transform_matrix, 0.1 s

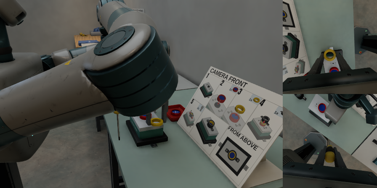R 396 -45 238, 0 1 -100, 68 -74 0, 29. L 531 58 114, 1 0 -100, -96 -26 -1, 51. Base. Camera 449 -660 511, 3 93 -37, 100 -4 -1
right matrix: 0.736 0.677 -0.001 0.396 0.677 -0.736 0.006 -0.045 0.003 -0.005 -1.000 0.238; gripper: 0.029
left matrix: 0.264 -0.965 0.006 0.531 -0.965 -0.264 -0.002 0.058 0.004 -0.005 -1.000 0.114; gripper: 0.051
base: 0.000 0.000 0.000

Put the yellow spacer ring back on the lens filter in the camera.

right matrix: 0.736 0.677 -0.001 0.397 0.677 -0.736 0.003 -0.045 0.002 -0.003 -1.000 0.238; gripper: 0.020
left matrix: 0.264 -0.965 -0.001 0.508 -0.965 -0.264 0.003 0.123 -0.003 0.000 -1.000 0.125; gripper: 0.041
